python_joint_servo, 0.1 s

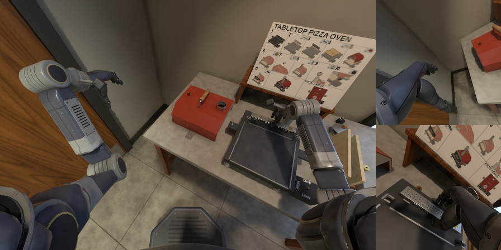R joints 65 47 -63 79 27 -67 28, 562 -438 119, 2 2 -100, 90 -45 1, 46, tips 15 16 124, 21 77 126, 4 77 126, -12 78 121, -28 79 110. L joints 16 43 8 103 20 -102 -21, 549 295 308, 20 -4 -98, -96 17 -21, 96, tips 15 12 123, 21 -106 124, 4 -106 125, -13 -107 122, -28 -104 102. Torso joints 582. Base. Head 0 53. Camera 108 -1 694, 59 0 -80, 0 -100 0
right.servo_j([1.130, 0.826, -1.108, 1.382, 0.466, -1.163, 0.481])
right.gripper.move(0.046)
right.move_thumb(0.015, 0.016, 0.124)
right.move_index(0.021, 0.077, 0.126)
right.move_middle(0.004, 0.077, 0.126)
right.move_ring(-0.012, 0.078, 0.121)
right.move_little(-0.028, 0.079, 0.110)
left.servo_j([0.276, 0.754, 0.132, 1.797, 0.346, -1.780, -0.371])
left.gripper.move(0.096)
left.move_thumb(0.015, 0.012, 0.123)
left.move_index(0.021, -0.106, 0.124)
left.move_middle(0.004, -0.106, 0.125)
left.move_ring(-0.013, -0.107, 0.122)
left.move_little(-0.028, -0.104, 0.102)
torso.move(0.582)
base.move(0.000, 0.000, 0.000)
head.move(0.001, 0.932)

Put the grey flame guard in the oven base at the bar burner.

right.servo_j([1.156, 0.849, -1.068, 1.462, 0.456, -1.276, 0.541])
right.move_thumb(0.015, 0.015, 0.124)
left.servo_j([0.276, 0.753, 0.132, 1.798, 0.346, -1.780, -0.371])
head.move(0.003, 0.931)
